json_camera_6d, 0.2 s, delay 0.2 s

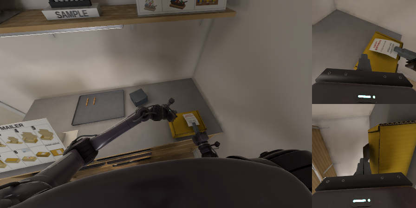R 252 138 692, -19 -77 61, 1 62 78, 0. L 130 57 709, 61 4 79, 58 67 -47, 0. Base. Head -9 54. Camera 1551, 0 -58 -81
{"right": {"position": [0.252, 0.138, 0.692], "rotation": [0.981, -0.158, 0.112, 0.010, 0.620, 0.785], "gripper": 0.000}, "left": {"position": [0.130, 0.057, 0.709], "rotation": [0.546, -0.744, -0.384, 0.576, 0.667, -0.473], "gripper": 0.000}, "base": [0.000, 0.000, 0.000], "head": [-0.150, 0.950]}

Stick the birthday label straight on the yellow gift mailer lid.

{"right": {"position": [0.253, 0.144, 0.698], "rotation": [0.982, -0.155, 0.109, 0.025, 0.676, 0.736], "gripper": 0.000}, "left": {"position": [0.130, 0.057, 0.709], "rotation": [0.547, -0.744, -0.384, 0.576, 0.667, -0.472], "gripper": 0.000}, "base": [0.000, 0.000, 0.000], "head": [-0.151, 0.950]}
